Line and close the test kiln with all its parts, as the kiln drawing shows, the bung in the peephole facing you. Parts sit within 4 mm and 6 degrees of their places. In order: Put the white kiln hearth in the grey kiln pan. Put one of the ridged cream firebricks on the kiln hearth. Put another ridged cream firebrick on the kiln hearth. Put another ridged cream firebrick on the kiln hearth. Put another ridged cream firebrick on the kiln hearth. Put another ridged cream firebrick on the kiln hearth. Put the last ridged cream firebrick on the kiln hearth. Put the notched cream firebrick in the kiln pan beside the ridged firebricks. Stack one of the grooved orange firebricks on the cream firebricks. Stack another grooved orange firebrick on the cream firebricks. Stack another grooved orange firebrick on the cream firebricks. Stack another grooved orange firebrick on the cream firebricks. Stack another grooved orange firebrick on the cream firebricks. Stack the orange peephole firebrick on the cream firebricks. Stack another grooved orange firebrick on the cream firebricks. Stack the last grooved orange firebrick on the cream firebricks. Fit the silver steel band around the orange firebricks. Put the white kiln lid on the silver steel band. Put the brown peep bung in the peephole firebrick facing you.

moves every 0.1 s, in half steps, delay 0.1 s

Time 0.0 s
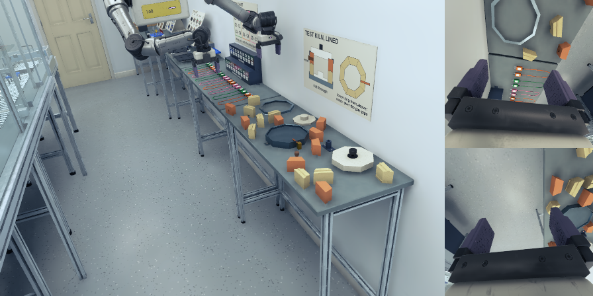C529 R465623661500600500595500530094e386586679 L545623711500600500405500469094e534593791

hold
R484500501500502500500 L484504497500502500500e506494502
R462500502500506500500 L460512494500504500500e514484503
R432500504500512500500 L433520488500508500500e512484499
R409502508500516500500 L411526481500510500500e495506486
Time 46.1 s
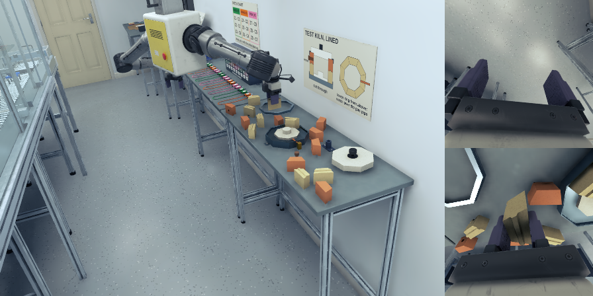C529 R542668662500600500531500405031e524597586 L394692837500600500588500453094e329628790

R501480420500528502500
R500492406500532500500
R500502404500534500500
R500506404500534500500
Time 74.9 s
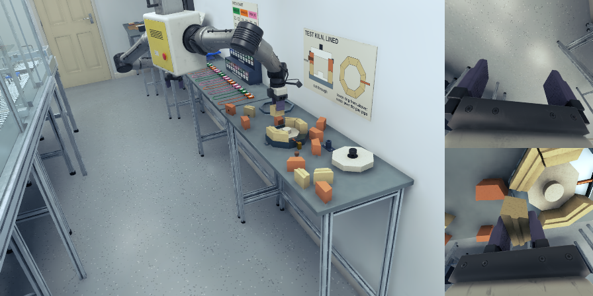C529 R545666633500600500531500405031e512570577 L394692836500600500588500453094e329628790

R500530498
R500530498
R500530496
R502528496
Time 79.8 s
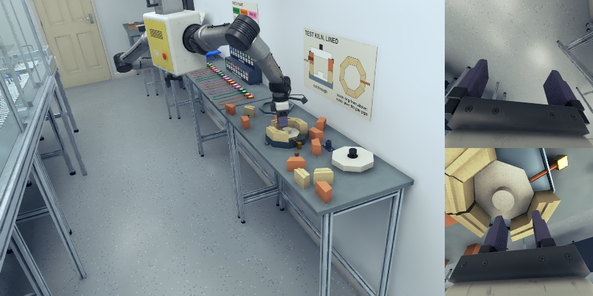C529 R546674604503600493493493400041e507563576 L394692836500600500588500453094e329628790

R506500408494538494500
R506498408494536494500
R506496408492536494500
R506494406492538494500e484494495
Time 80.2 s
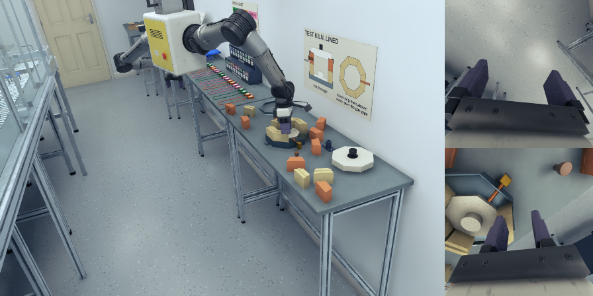C529 R548674584505599488466490407041e505558576 L394692836500600500588500453094e329628790

R506496406495538492500e486498495
R506496408495536492500
R504494408495536492500
R506496408495538490500
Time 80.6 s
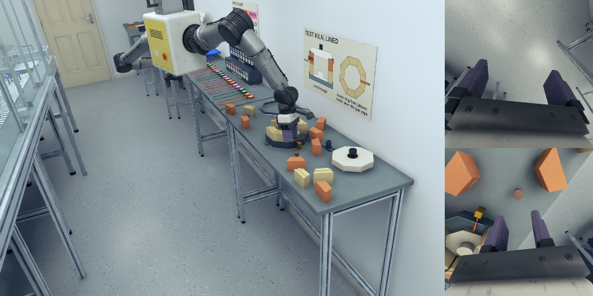C529 R549673567506598483444489418041e503558576 L394692836500600500588500453094e329628790

R506498406495538490500
R506500406495536490500
R506500406495536490500
R506502406495536488500
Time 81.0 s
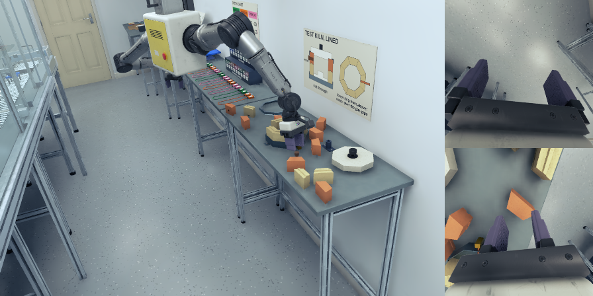C529 R550673544508597477420492440041e502562574 L394692836500600500588500453094e329628790

R504504408495536488500
R503508416497534490500
R505514426497528490500
R505524446496520492500
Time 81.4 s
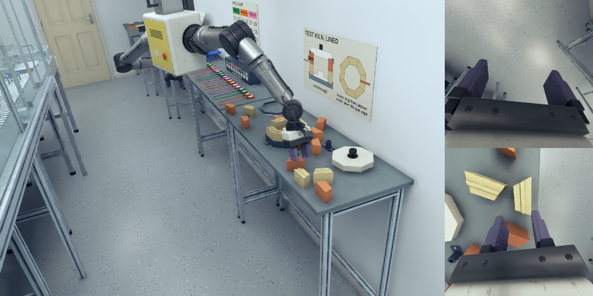C529 R551674528509596473409498460041e503568573 L394692836500600500588500453094e329628790

R502528466496514496500
R501520484498506498500
hold
hold
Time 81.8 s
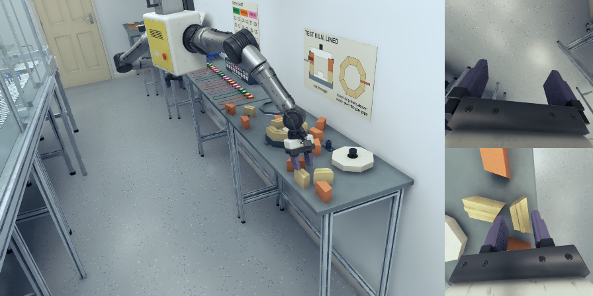C529 R551678521510595471405500467041e505575573 L394692836500600500588500453094e329628790

hold
R500514502
R498528502500502500500
R500538502
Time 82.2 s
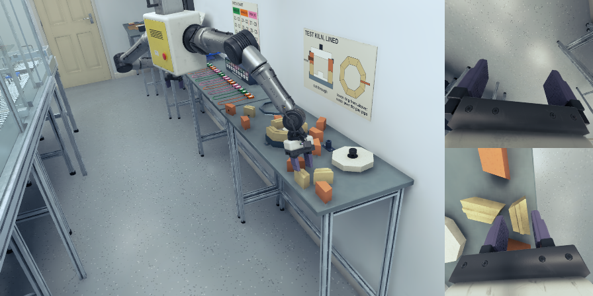C529 R551681521510595471405500468041e507577574 L394692836500600500588500453094e329628790

R500540500500500500496
R500534500
R500522500
R500510498500500500506
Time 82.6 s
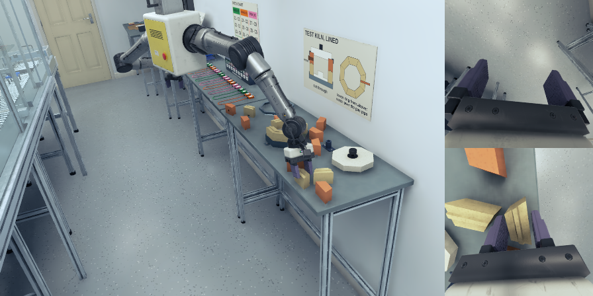C529 R551688521510595471405500468041e509582575 L394692836500600500588500453094e329628790

hold
R500500500
R500500502500500500485
hold
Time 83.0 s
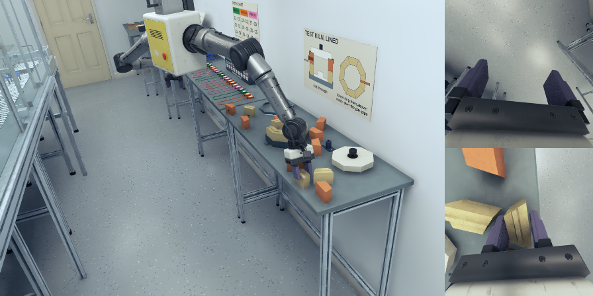C529 R551688521510595471405500468032e510583575 L394692836500600500588500453094e329628790

hold
hold
R500496500
R500474500
R498448500
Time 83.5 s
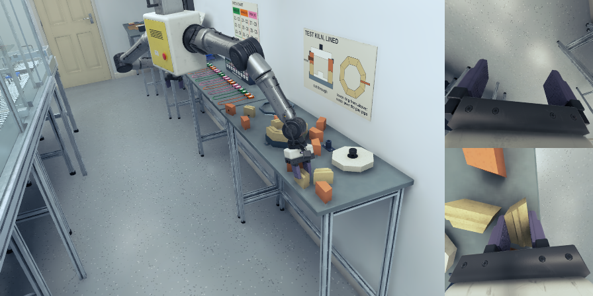C529 R551686522510595471405500468031e509582575 L394692837500600500588500453094e329628790

R498428504500502500500
R499424514500504500500
R498442528500506500500
R498468534502506500500
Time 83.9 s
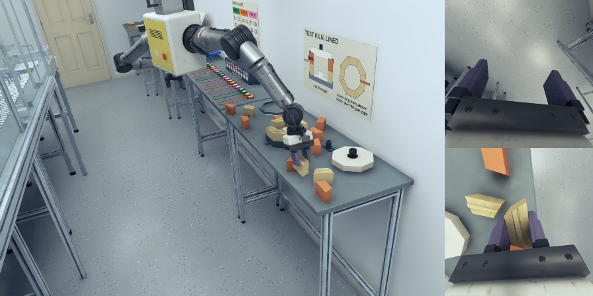C529 R551673523510595470405500470031e504572573 L394692836500600500588500453094e329628790

R499488524502504500500
R499496510
hold
hold
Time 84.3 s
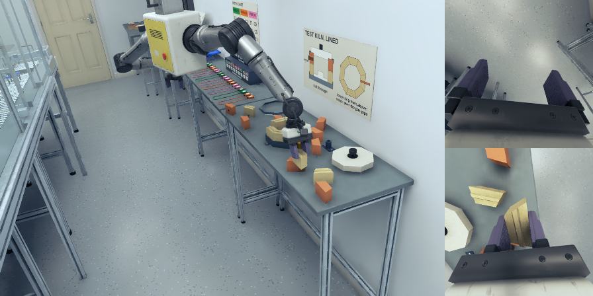C529 R551670528509595471404500472031e502566573 L394692836500600500588500453094e329628790

R497482512500504500500
R494462530502508500500
R490458558502514500500
R485468585502520500500
